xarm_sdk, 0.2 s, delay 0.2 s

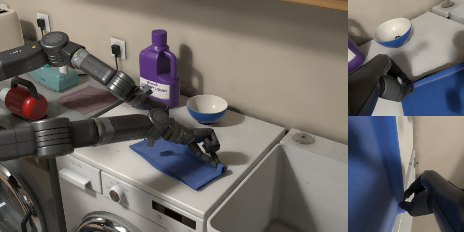R 835 -98 879, 54 -53 -65, 76 64 10, 0, tips 13 36 125, 17 52 126, 6 45 63, -10 43 56, -22 42 51. L 706 93 881, 21 -30 -93, -82 -58 0, 0, tips 18 -36 125, 17 -51 126, 6 -45 63, -10 -43 56, -22 -42 51. Camera 531 -1107 1615, 15 86 -49, 99 -17 1
right.set_servo_cartesian([834.9, -98.0, 879.5, 171.0, 48.7, 123.5])
right.set_gripper_position(0)
right.move_thumb(12.9, 36.1, 125.1)
right.move_index(16.8, 52.0, 125.8)
right.move_middle(6.2, 44.9, 62.6)
right.move_ring(-10.4, 43.0, 55.8)
right.move_little(-21.9, 41.9, 51.1)
left.set_servo_cartesian([705.9, 93.0, 880.9, 179.8, -21.2, -54.7])
left.set_gripper_position(0)
left.move_thumb(17.8, -35.6, 124.5)
left.move_index(16.6, -51.5, 125.6)
left.move_middle(6.3, -45.2, 62.6)
left.move_ring(-9.8, -42.7, 55.6)
left.move_little(-22.1, -41.7, 50.7)

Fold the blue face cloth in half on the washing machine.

right.set_servo_cartesian([840.9, -95.6, 873.1, 168.4, 48.6, 123.6])
right.move_thumb(19.7, 74.6, 105.3)
right.move_index(24.0, 14.7, 103.4)
right.move_middle(6.2, 44.7, 63.2)
right.move_ring(-10.6, 43.3, 55.6)
right.move_little(-21.5, 41.9, 51.1)
left.set_servo_cartesian([710.9, 96.7, 874.5, 180.0, -21.2, -54.7])
left.move_thumb(19.3, -72.0, 105.8)
left.move_index(24.2, -16.2, 104.1)
left.move_middle(6.3, -44.5, 62.7)
left.move_ring(-9.9, -42.1, 56.1)
left.move_little(-21.8, -41.7, 50.7)
